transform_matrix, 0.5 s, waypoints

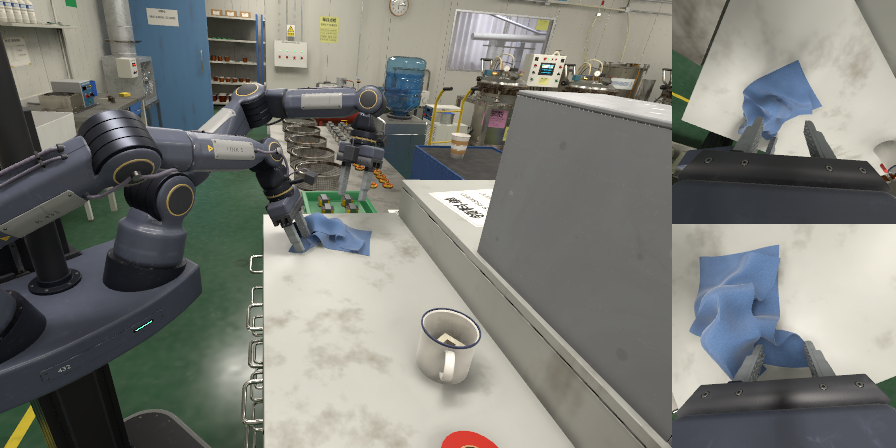R 279 419 18, 36 21 -91, 44 -90 -3, 57. L 332 546 118, 4 -29 -96, 98 -16 9, 58. Camera 790 -213 456, -50 75 -43, 82 57 6
right matrix: 0.825 0.437 0.357 0.279 0.386 -0.899 0.208 0.419 0.412 -0.034 -0.911 0.018; gripper: 0.057
left matrix: 0.183 0.982 0.039 0.332 0.942 -0.164 -0.292 0.546 -0.281 0.090 -0.956 0.118; gripper: 0.058

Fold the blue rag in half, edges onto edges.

right matrix: 0.827 0.436 0.355 0.280 0.385 -0.899 0.209 0.419 0.410 -0.036 -0.911 0.016; gripper: 0.058
left matrix: 0.737 0.671 -0.078 0.389 0.659 -0.739 -0.138 0.529 -0.150 0.050 -0.987 0.097
